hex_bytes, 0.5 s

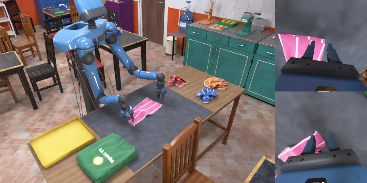R -100 1128 1253, 18 98 -3, -92 16 -35, 40. L 172 1118 1533, 3 100 -4, 77 -5 -64, 42. Base. Camera 1981, -2 56 83, 100 3 0

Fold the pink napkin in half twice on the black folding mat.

7C37A879C7A0866C0F93B8008008008008008008E2800800800
